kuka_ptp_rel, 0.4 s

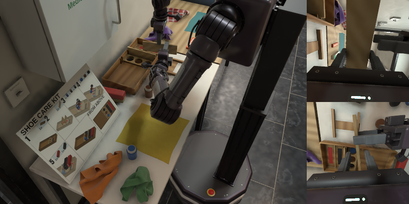R joints 100 27 -113 106 -70 3 150, 433 -88 980, 0 0 -100, -31 95 0, 35. L joints 16 34 -67 93 -3 24 -64, 397 -96 930, 31 -95 0, 0 0 100, 57. Torso joints 821. Base. Camera -113 927 1781, 34 -58 -74, -87 -50 0

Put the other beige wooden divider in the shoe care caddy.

R: PTP_REL {A1 -3.33, A2 -0.90, A3 -1.57, A4 -2.29, A5 2.21, A6 -2.64, A7 -1.36}
R: GRIP(29.7)
L: GRIP(52.5)
